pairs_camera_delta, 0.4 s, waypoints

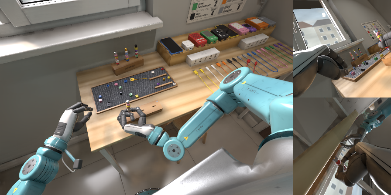R -72 39 542, -31 -82 48, -95 22 -24, 1, tips 18 34 106, 18 57 109, 6 45 63. L -223 56 543, 32 -24 92, 0 97 26, 2, tips 15 -38 124, 21 -55 125, 4 -56 125. Base. Camera 523, 0 -60 -80

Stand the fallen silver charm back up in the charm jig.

R: position x=+1 y=+1 z=+1 grip=-1 thumb thumb_x=+1 thumb_y=+4 thumb_z=-2 index index_x=+1 index_y=-4 index_z=-3 middle middle_x=+0 middle_y=+0 middle_z=+0 | L: grip=-1 thumb thumb_x=+0 thumb_y=+0 thumb_z=+0 index index_x=+0 index_y=-1 index_z=-1 middle middle_x=+0 middle_y=+1 middle_z=+0 | base forward=+0 left=+1 turn_left=+0.0
